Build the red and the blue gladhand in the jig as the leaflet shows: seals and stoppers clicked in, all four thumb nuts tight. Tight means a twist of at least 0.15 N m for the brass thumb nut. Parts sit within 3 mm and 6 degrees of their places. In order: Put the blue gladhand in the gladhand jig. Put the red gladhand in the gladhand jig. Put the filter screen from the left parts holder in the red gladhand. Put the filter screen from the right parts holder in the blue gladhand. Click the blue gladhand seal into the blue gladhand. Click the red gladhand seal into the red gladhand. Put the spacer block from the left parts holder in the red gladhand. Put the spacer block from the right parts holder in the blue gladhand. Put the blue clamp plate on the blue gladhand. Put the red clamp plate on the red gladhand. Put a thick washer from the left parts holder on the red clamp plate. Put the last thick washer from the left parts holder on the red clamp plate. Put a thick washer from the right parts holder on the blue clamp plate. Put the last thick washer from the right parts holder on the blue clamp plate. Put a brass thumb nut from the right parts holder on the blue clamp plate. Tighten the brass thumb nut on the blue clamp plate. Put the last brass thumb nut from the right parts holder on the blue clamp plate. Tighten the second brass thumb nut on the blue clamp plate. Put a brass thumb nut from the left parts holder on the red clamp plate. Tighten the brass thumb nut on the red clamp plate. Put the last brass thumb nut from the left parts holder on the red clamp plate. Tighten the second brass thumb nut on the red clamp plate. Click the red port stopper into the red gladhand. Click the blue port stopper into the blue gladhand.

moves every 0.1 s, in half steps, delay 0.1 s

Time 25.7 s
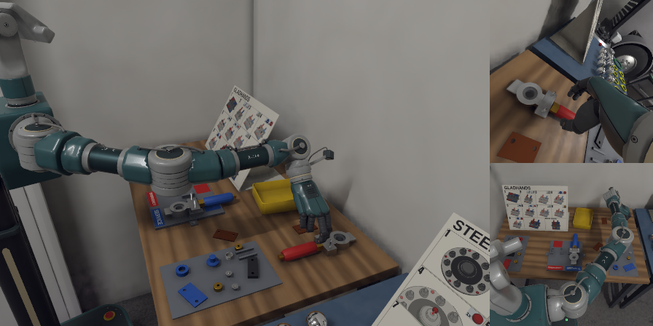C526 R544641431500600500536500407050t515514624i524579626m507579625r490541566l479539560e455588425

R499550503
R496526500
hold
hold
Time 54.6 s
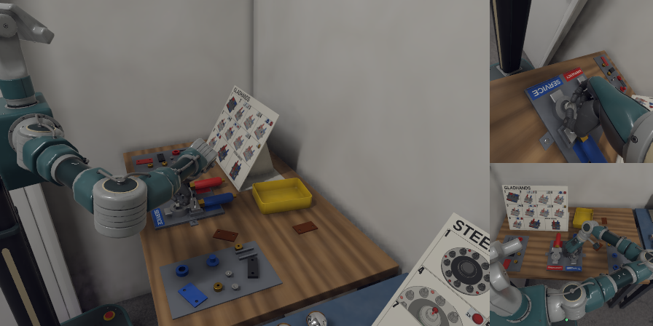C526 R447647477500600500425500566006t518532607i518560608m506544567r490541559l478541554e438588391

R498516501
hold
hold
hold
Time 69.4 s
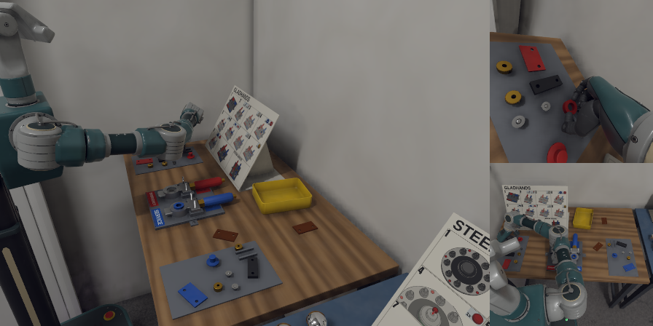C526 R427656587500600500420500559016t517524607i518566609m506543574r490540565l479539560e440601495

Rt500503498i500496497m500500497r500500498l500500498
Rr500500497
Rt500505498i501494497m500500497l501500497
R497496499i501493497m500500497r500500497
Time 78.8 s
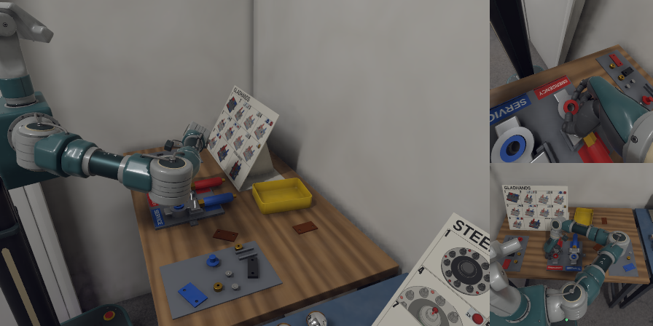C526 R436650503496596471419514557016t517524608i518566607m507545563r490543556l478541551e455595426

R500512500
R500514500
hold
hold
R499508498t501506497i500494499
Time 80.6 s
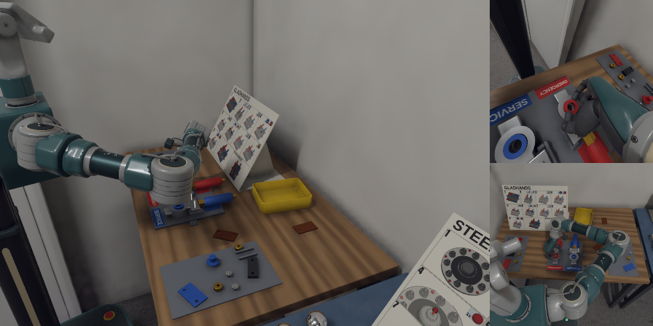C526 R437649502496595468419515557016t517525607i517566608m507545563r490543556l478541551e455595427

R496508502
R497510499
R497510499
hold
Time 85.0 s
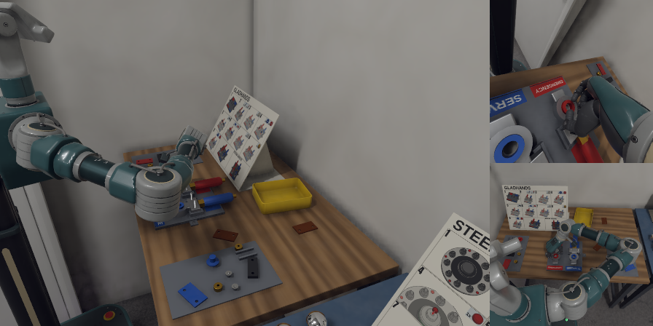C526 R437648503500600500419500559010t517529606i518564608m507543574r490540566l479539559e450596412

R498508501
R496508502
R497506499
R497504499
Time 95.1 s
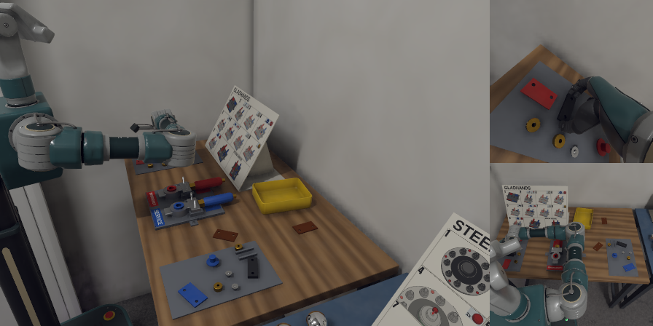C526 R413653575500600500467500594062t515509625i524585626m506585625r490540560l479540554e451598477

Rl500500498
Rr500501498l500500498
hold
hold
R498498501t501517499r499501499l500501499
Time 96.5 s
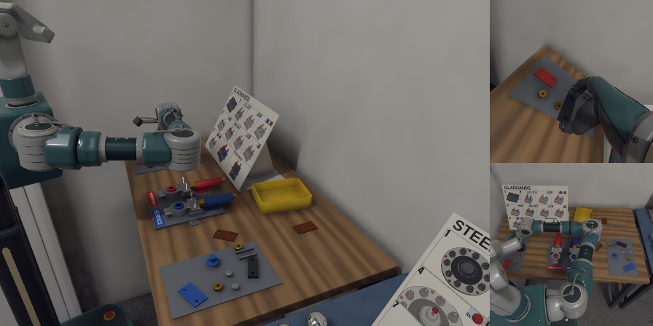C526 R423640556500600501466499594061t515508624i523584625m507584625r490542556l478541551e457591456

R551486395
R551486395498498501500
R553486394
R552486397e473492394
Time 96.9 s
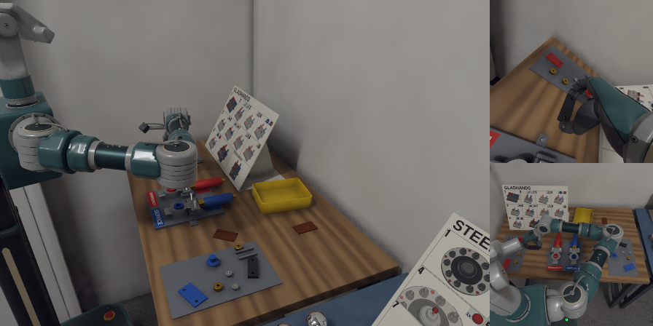C526 R434637534500600500466500594061t515508624i523584625m507584625r490542556l478541551e457589432

R552486397e467486394
R548488403500498500500
R536504424
R522520452
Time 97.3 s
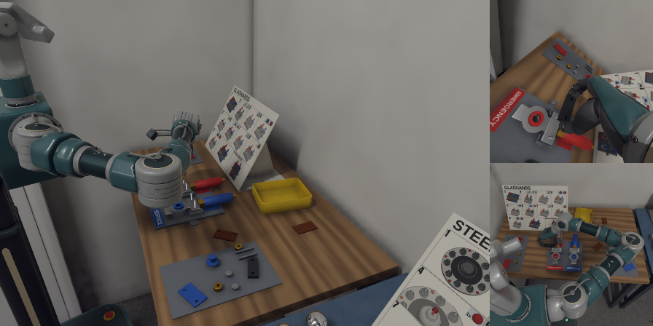C526 R445635514500600501465499594061t515508624i523584625m507584625r490542556l478541551e450587411

R510520480
hold
hold
hold
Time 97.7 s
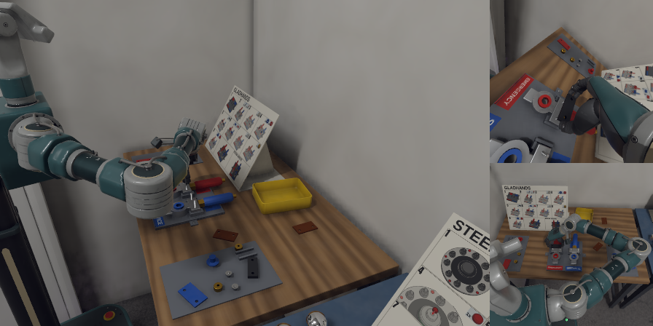C526 R448638507500600501465499594061t515508624i523584625m507584625r490542556l478541551e448589406

hold
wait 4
R496502500501500497500
R493506499502500495500
R493510499504500494500
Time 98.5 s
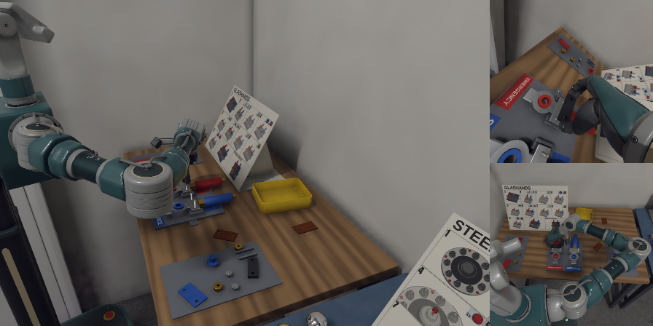C526 R448638507501600501465500594061t515508624i523584625m507584625r490542556l478541551e448588406

R496510500
R498510501501500497500
R498512501
R496512502
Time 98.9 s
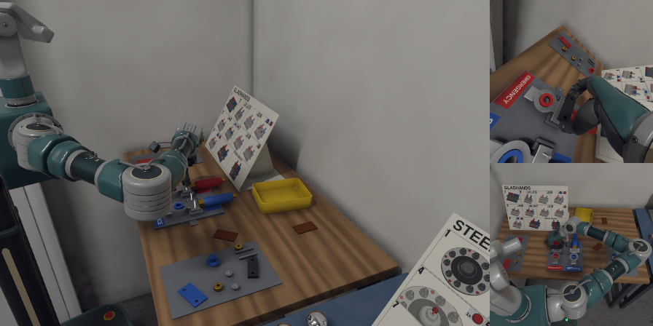C526 R448640507504600502465499594061t515508624i523584625m507584625r490542556l478541551e447589405

R496512500t502517499i500492500r500501499
R497510499
R497510499
R498510501
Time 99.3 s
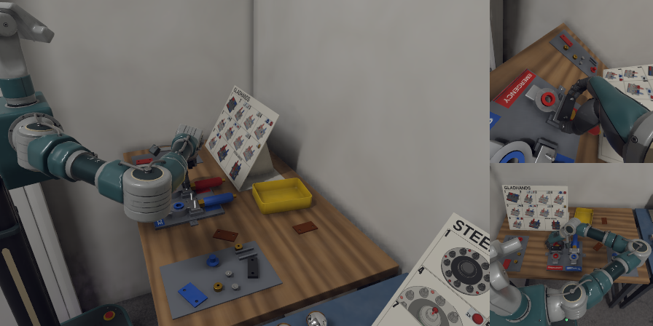C526 R448643507504600502465499594061t515508624i524585625m507585625r490543556l478541551e447590405

R496512502
R496512502
R496512502
R498508501
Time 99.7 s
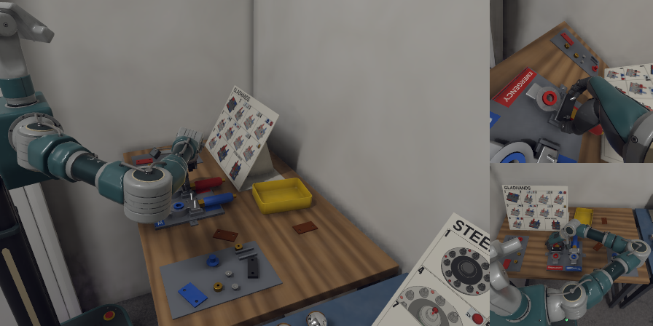C526 R448645507503600502465499594061t516508624i524585626m507585625r490543556l478541551e447591405

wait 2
Rt501513500i499494500m499494499
R496498500t500504500i500498500m500498500
R496494500t500499500i500501500m500501500
R497488499t500499500i500501500
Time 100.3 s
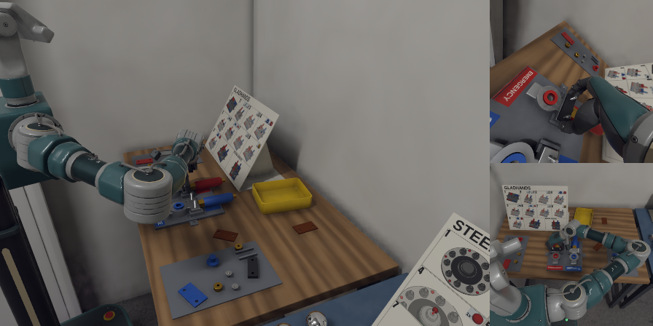C526 R448646507504600502465499594063t515507625i524585626m507585625r490543556l478541551e447591405

R499462498t500499500i500502500m500502500
R503440492t500498500i500503500m500503500
R514440474t500496500i500505500m500505500r500499501l500499501
R523460459r500499502l501498503
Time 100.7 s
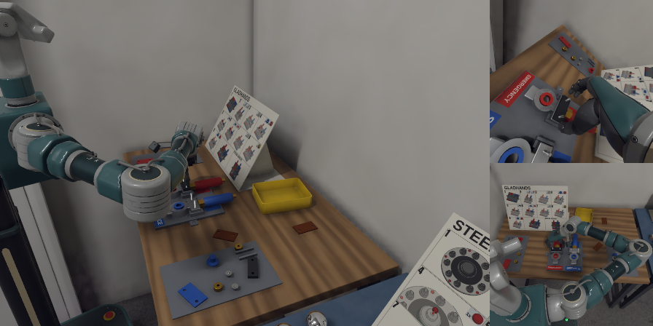C526 R449637505504600502465499594070t515505625i524589626m507589625r490543556l478541551e446588403

R518480467r500498506l501498505
Rr500499504
hold
Rr500498503l500500502
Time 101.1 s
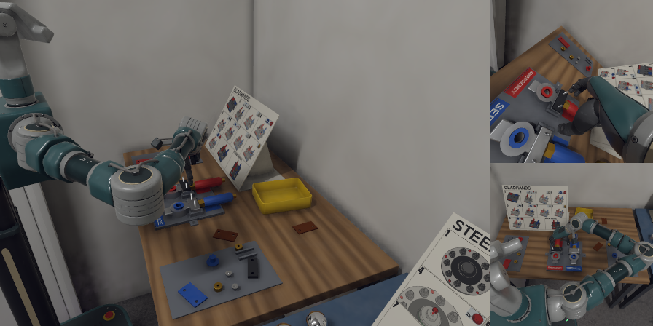C526 R452634500504600502465499594074t515502625i524591626m507591625r490541561l479539556e444588399

Rr500498503
Rm500499500r500499503
Rt500496500i498505500m499487497
Rt500491500i495510500m498465482
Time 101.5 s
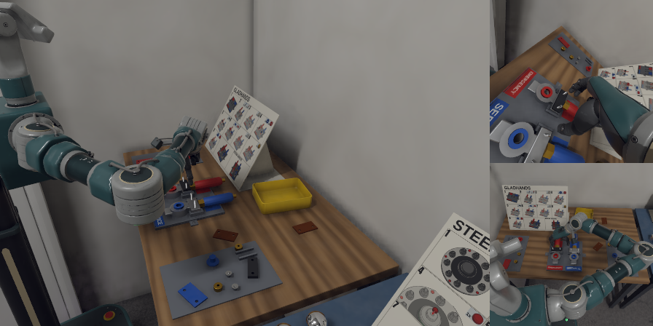C526 R452634501504600502465499594074t515502625i524591626m507590625r490539564l478539557e444588400

Rt500488499i493512499m499459463r500501501l500500501
Rt500490498i494508498m501469455l500500502
Rr500501501
Ri498502499r500500501
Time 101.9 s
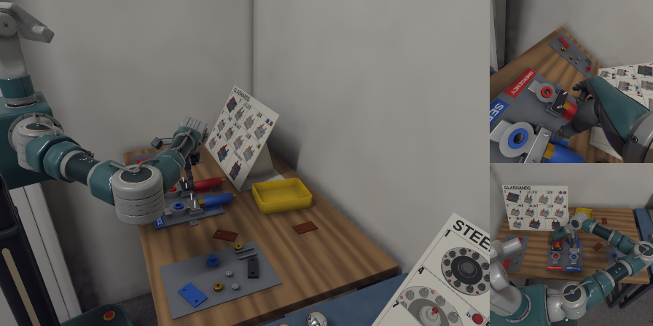C526 R452634501504600502465499594070t515489623i516603625m506545582r490540565l478539559e444588400

Rm500500496r500500501
hold
Rm500500499
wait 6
R512502479500492500500t500511502i500494501
R527504454498482501500t500516501i500489501
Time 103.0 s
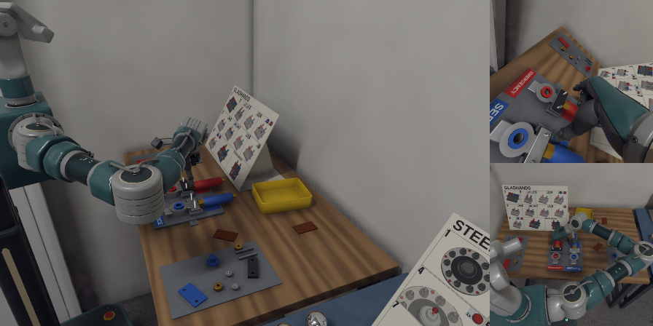C526 R452634501504600502465499594071t515488623i515604624m506544574r490540566l478539559e444588400

R543506427498472501500t500516497i500489500e480494472
R551508415498466501500t500512491i500493498e481492473
R557508408498464501500t501512484i500492490
R557508408498462501500t501510486i501489483
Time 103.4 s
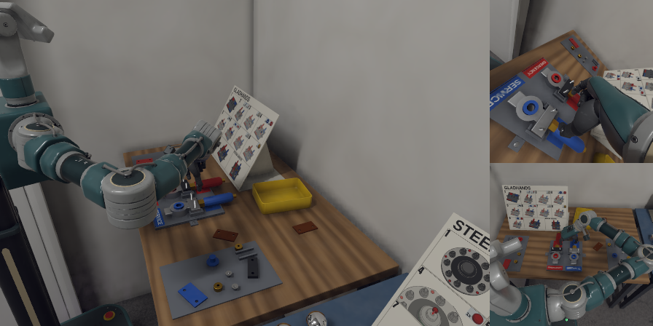C526 R460635488503600502449500586045t515507621i515590625m506544574r490540566l478539559e441587395

R557508408498462501500t501510491i501490484
R558508407498462501500t500504497i501491492
R558508407498462501500t500504499i500496498
R558510407496462500500t499501500i500499500
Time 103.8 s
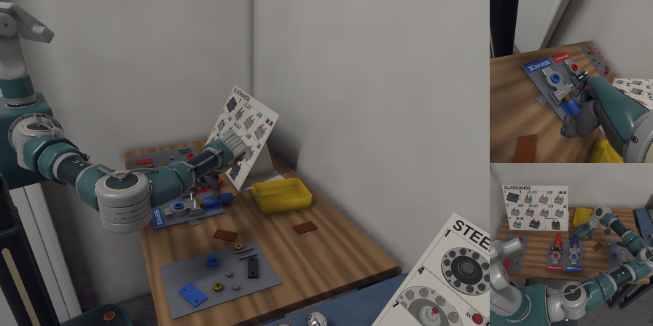C526 R472637469502600503429499571026t517519607i516576608m506544574r490540566l478539559e439587393

R558510407496464500500t500503499i501498499r500500499
R558508405496464500500t500500499i500498500r500501500e516498521
R558508405497462499500i500497499r500500499e522496528
R557506408496462500500t500504499i500494498m500500498r500500498l501500498
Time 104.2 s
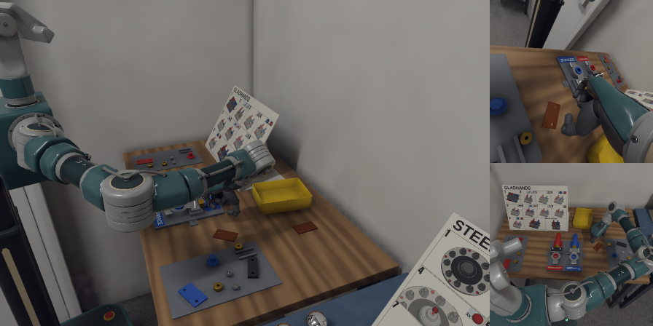C526 R484639450501600502414499551022t517521606i517573607m506544574r490540566l478539559e441588395

R552508417496464500500t500499501i500499500m500500501r500500501l501500500
R547508425496468500500t500503500i500497500m500500499r500500499l500500499e525494539
R546512428496468500500t500498501i499503501m500500501r500500501l500500501e528476547
R545518426495466498500t500499500l500500501e534470555
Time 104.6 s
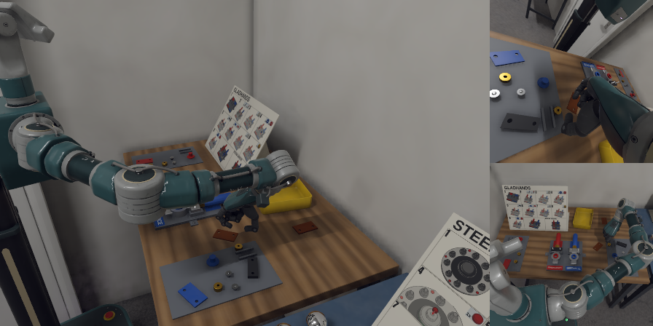C526 R495641433500600502404499528020t516522606i517570607m506543574r490540565l479539559e445587401

R539526436495466498500r500500501e531480558
R524536460497472497500e526500547
R510536482497480499500
R500522496
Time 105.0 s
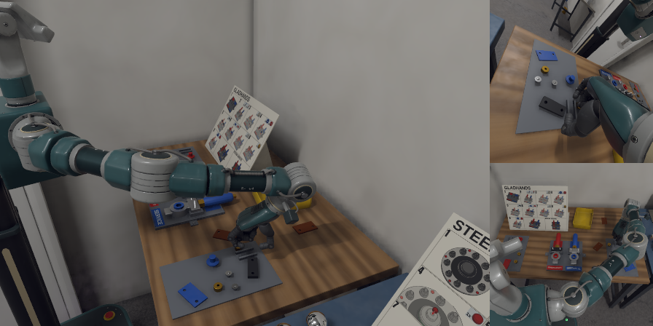C526 R503647421499600501400499507022t516521606i517572607m506543574r490540566l479539559e450583411

R497506499497496499500
R496498502
hold
hold
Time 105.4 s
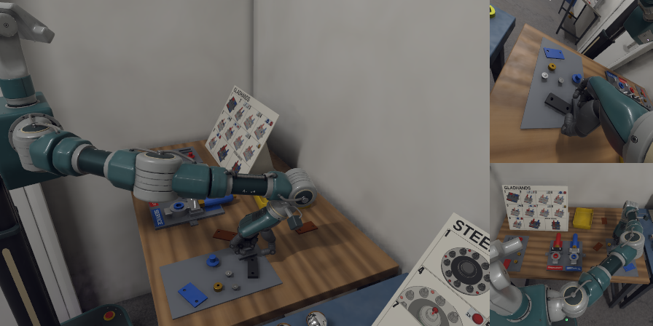C526 R503650420499600500400499503022t516521606i517572607m506543574r490540566l479539560e451584412

hold
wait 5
R492514502
R489530501
R491534500500498500500
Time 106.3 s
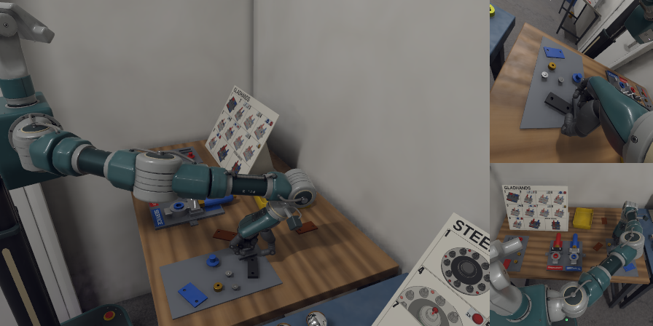C526 R503652420500600500400500503022t516521606i517572607m506543574r490540566l479539560e451585412

R494526501
R495514503
hold
hold
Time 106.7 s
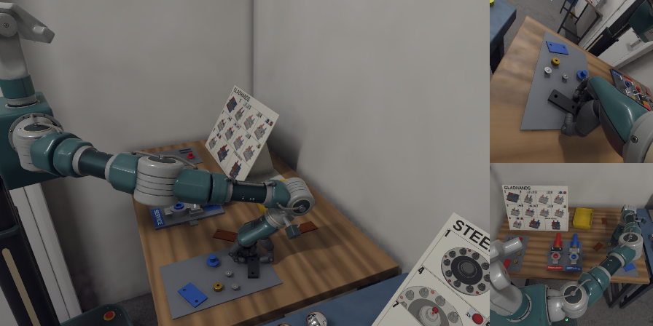C526 R502657420499600500400499502022t516521606i517572607m506543574r490540566l479539560e451587413

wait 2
R496500500
R496504502
R496506502
R496506502
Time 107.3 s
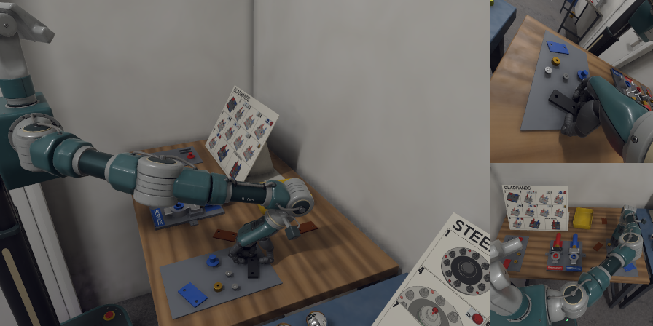C526 R502657420500600500400500502022t516521606i517572607m506543574r490540566l479539560e451588413

R496504500
R496504500
R496504500
R496498500i500501501
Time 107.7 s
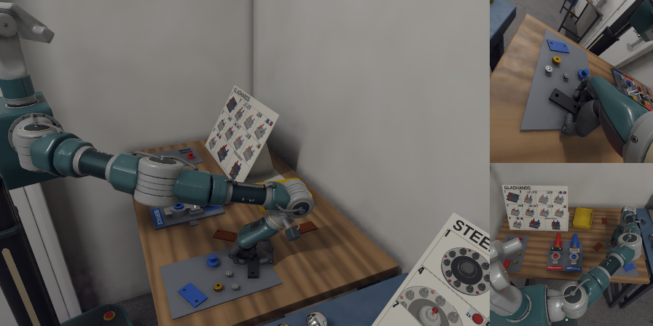C526 R502658420499600500400499502022t516521606i517572607m506543574r490540566l479539560e451588413

hold
hold
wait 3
Rt500503500i500498501
Rt500505500i500496500
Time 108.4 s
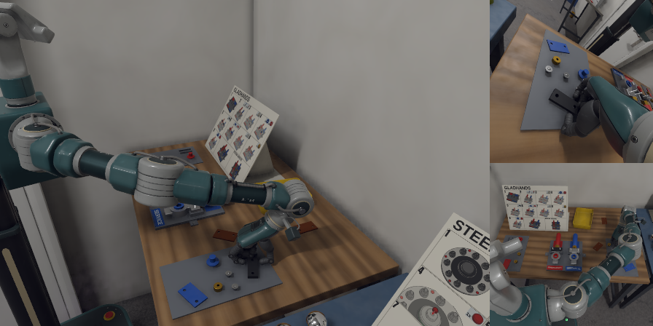C526 R502658420499600500400499502022t517521606i517572607m506543574r490540566l479539560e451588413

Ri501495500
Rt501503500i501495500
Ri501495500
Rt500502500i500496500
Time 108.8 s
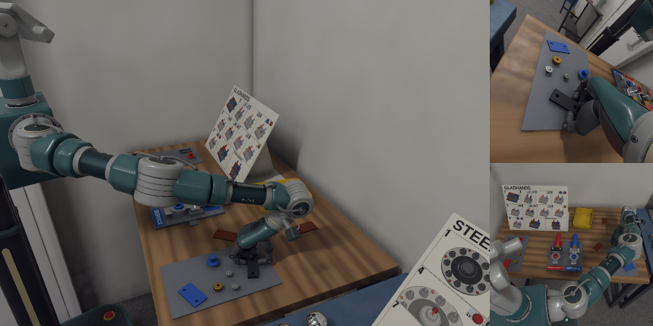C526 R502658420499600500400499502015t517526606i518567607m506543574r490540566l479539560e451588413

Rt500502500i500498500
Rt500502499i500498499m500500499
R496500500t501506497i501494497m500500497r500500497l500500497
Rt501509496i502490495l501500497
Ri502491496m500500497r500500497
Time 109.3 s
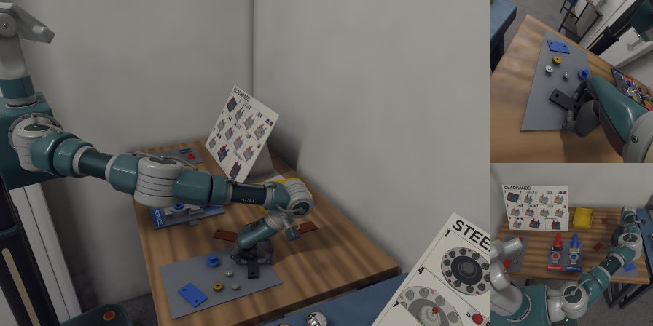C526 R502658420499600500400500502012t518528606i518565607m506544572r490540564l479539558e451588413

R496500500t500510497i502489496m500500497r500500497l501501497
Rm500500497
Rm500500497r500500497l500500498
Rm500500497r500500497l500500498
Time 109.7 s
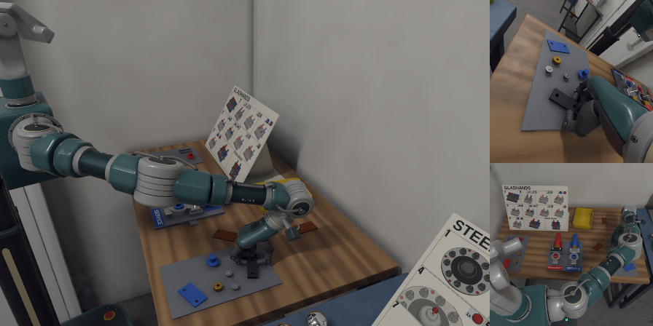C526 R502658420500600500400500502011t518528606i518565607m506544568r490540561l479540555e451588413

hold
Rm500500497r500501498l500501498
hold
R496500502
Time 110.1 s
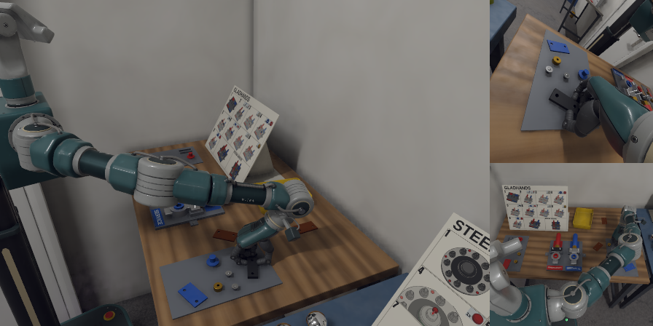C526 R502658420500600500400500502011t517528606i518565608m506544566r490540558l479540553e451588413

Rm500501498r499501499l500501499
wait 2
R496494502t501510496r500501499
R496484502
R494460505499496498500
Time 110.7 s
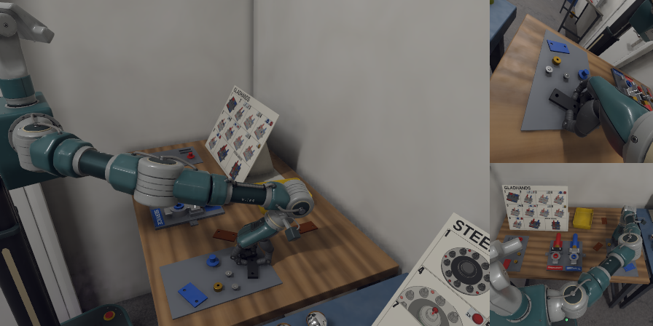C526 R502658420500600500400500502012t517528607i518565608m506545563r490542557l478542551e451588413

R486438513499492498500
R470430536502488499500
R452438559500488500500
R439458579500486500500
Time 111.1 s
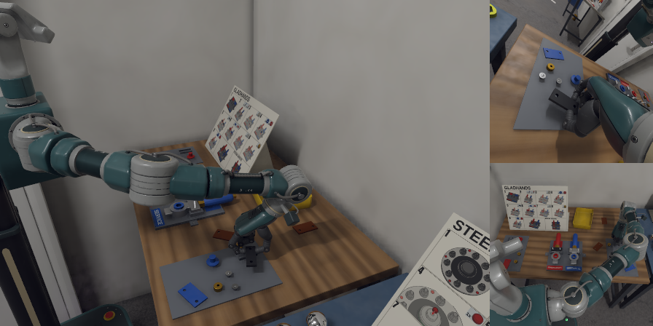C526 R500648423500600500400500497012t518528607i518565608m506545563r490542556l478542551e449583408

R435476587500486500500e492488488
R433488593501488502500e499492498
R433488593501488502500e503494505
R433488593501488502500e505496511
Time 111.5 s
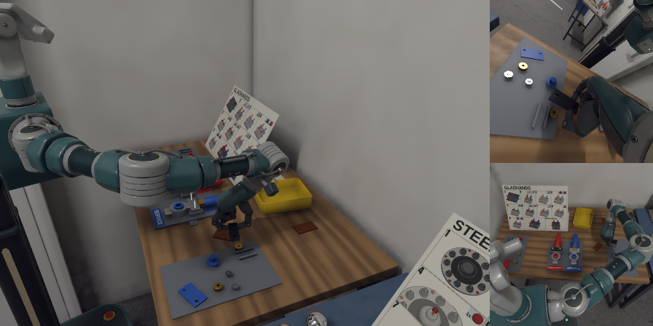C526 R488642439501600500401501488012t518528607i518565608m506545563r490542556l478542551e447580404

R433488593501488502500e512498521
R432490595501488502500e516496530
R431490594501488502500e519496535
R433488593502488499500e517492536
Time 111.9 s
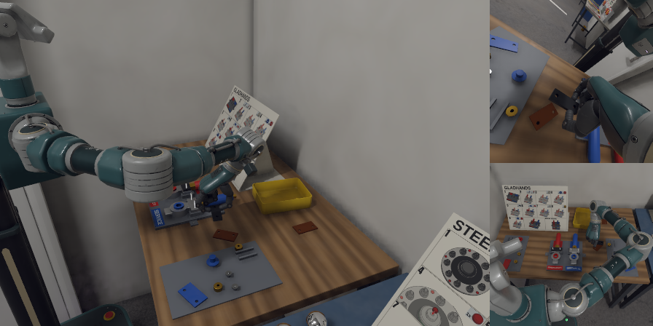C526 R475639458500600499402500479012t518528607i518565608m506545563r490542556l478542551e449580407

R432488591503488501500
R434490590501488502500
R436492587501488502500
R452510564500490500500
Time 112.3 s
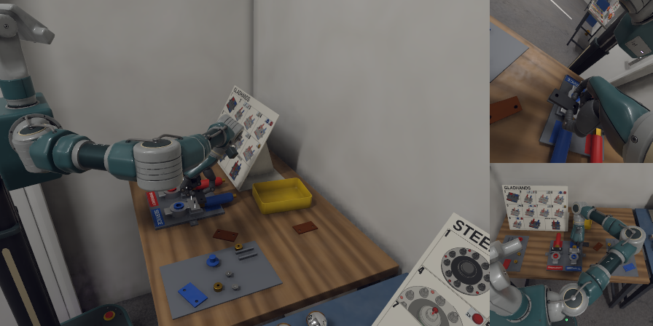C526 R462637476500600500404500471012t518528607i518565608m506545563r490542556l478542551e452578416

R471524538502492499500
R486524513
hold
R498500501
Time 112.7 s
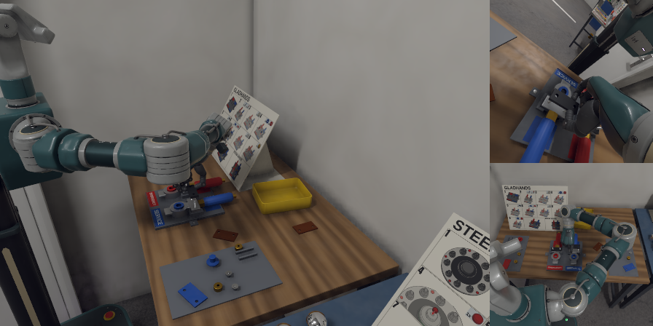C526 R456641485500600500406500465012t518528607i518565608m506545563r490542556l478542551e455580423

hold
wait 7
R498500501
hold
hold
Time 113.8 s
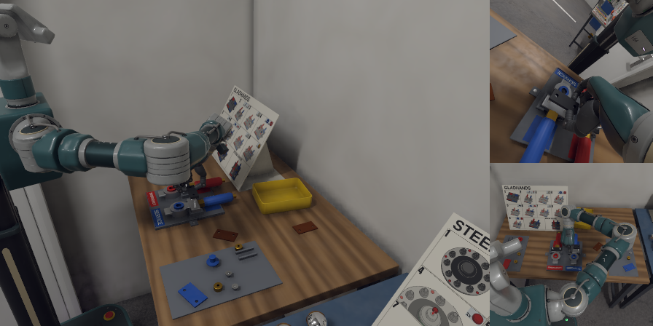C526 R456641485500600500406500465012t518528607i518565608m506545563r490542556l478542551e455580423

hold
R498500501498500501500
R498504501499498503500e502494510
R498510501497498503500e502496510
R498510501e503506505
R498508501499500503500
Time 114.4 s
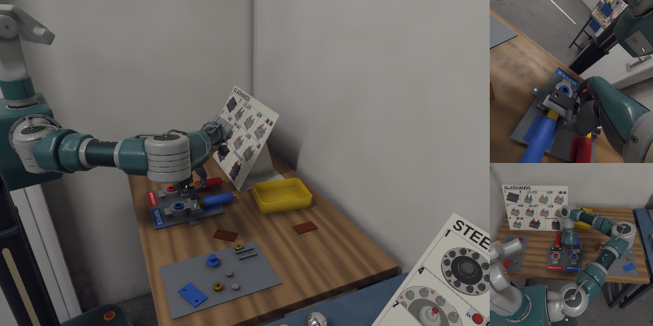C526 R456642485499600499406498465012t518528607i518565608m506545563r490542556l478542551e455579424

R498508501
R498512501
R498510501
R498510501
